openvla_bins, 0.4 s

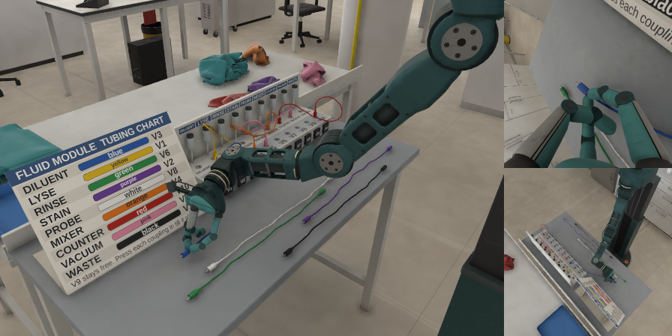R -148 187 995, -34 94 -4, 41 19 89, 14, tips 0 30 106, 7 4 149, -7 4 149. Base. Camera 1625, 0 -84 -54

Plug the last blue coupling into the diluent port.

128 126 127 128 128 128 1 128 128 129 128 128 128 128 128 128 128 128 128
